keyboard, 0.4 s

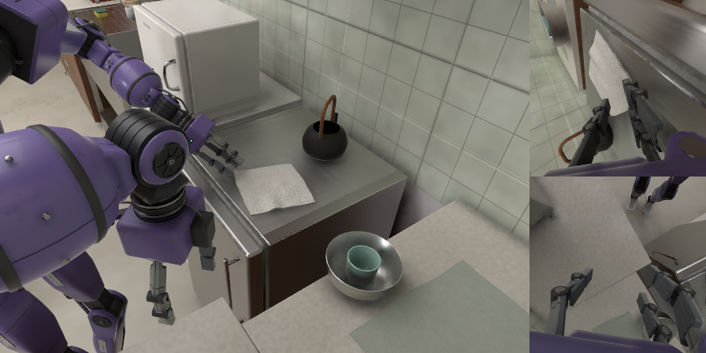R -126 477 334, 0 100 0, 21 0 98, 88. L -92 672 901, 77 59 -24, -56 81 17, 30. Camera 728, 0 63 78, 100 0 0

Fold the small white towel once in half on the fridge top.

L> a12 r50 w4 i5 j18
